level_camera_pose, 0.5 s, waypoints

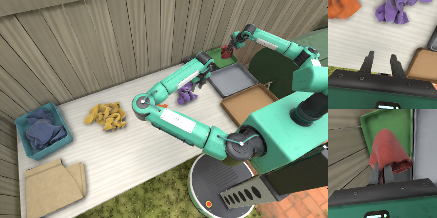R 518 864 1110, -20 89 41, 38 46 -80, 9. L 207 801 652, 0 100 0, 90 0 44, 40. Base. Camera 1067, 2 85 53, 100 -2 0
R630716527480589541538546420009 L552700413500600500590500544040 B500500500

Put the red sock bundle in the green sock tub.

R628723542481590539540544419006
